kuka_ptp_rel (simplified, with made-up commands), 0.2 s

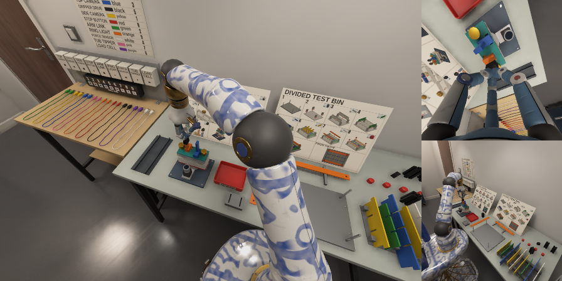R joints -43 36 14 64 -9 81 -63, 412 424 998, 1 -1 -100, -48 88 -1, 0, tips 0 -5 146, 6 3 146, -5 4 146. Torso joints 455. Base. Camera 15 178 1477, 63 22 -75, 33 -94 0

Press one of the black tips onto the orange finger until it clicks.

PTP_REL {A1 -0.14, A2 -0.03, A3 0.11, A4 -2.68, A5 0.01, A6 2.71, A7 -0.19}
GRIP(33.4)
